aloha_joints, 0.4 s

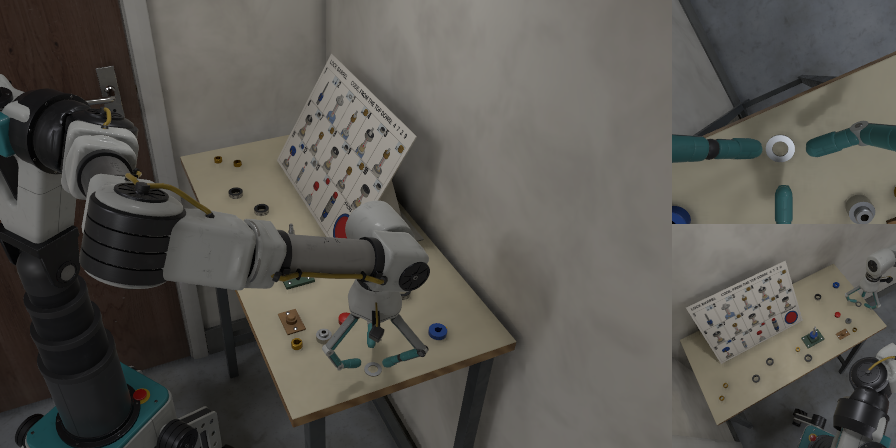R joints 69 132 -92 101 -77 66 57, 124 -670 12, 0 0 -100, 0 100 0, 42, tips 0 -27 167, 24 14 168, -24 13 167. Torso joints 306. Base. Camera -523 -985 875, 68 40 -61, 51 -86 0
[1.203, 2.300, -1.605, 1.765, -1.345, 1.158, 0.990, 0.24, 0.000, -0.027, 0.167, 0.024, 0.014, 0.168, -0.024, 0.013, 0.167, 0.306, 0.000, 0.000, 0.000]

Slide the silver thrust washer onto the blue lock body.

[1.219, 2.276, -1.638, 1.747, -1.358, 1.139, 0.991, 0.24, 0.000, -0.027, 0.167, 0.024, 0.014, 0.168, -0.024, 0.014, 0.168, 0.305, 0.000, 0.000, 0.000]
